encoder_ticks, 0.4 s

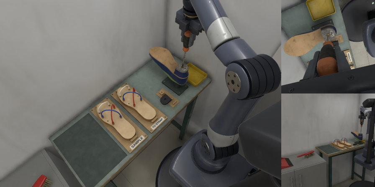R joints 29 11 63 0 105 66, 387 -181 334, 1 -1 -100, -100 8 -1, 29. Torso joints 427. Base. Camera 56 363 884, 43 -35 -83, -70 -71 -7
2377,2172,2770,2046,3245,2795,29,427,0,0,2048

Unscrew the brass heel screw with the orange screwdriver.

2378,2172,2780,2046,3235,2794,0,427,0,0,2048
